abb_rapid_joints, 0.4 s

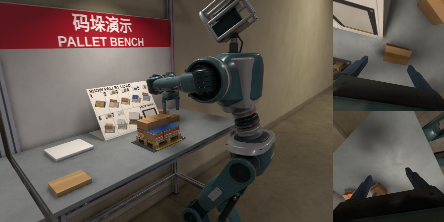R joints 85 64 -78 135 93 -96 14, 317 -223 149, 0 1 -100, -84 54 0, 91. L joints 82 -9 -86 63 81 -92 -116, 466 -112 85, -1 1 -100, -12 -99 -1, 109. Torso joints 378. Base. Camera -344 981 444, 59 -76 -26, -79 -61 -4
T_ROB_R: MoveAbsJ [84.7,64.3,-78.4,135.5,93.3,-95.8,13.7], vmax, fine, tool0;
T_ROB_R: g_MoveTo 91.1;
T_ROB_L: MoveAbsJ [81.9,-8.5,-85.8,62.8,80.6,-91.7,-116.0], vmax, fine, tool0;
T_ROB_L: g_MoveTo 109.1;
Set_torso [377.6];
Set_base [0.0,0.0,0.0];

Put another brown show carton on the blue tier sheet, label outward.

T_ROB_R: MoveAbsJ [84.3,68.5,-77.9,136.0,93.5,-96.1,11.5], vmax, fine, tool0;
T_ROB_L: MoveAbsJ [80.8,-14.9,-86.3,51.9,79.1,-89.2,-120.4], vmax, fine, tool0;
Set_base [0.0,0.1,0.0];
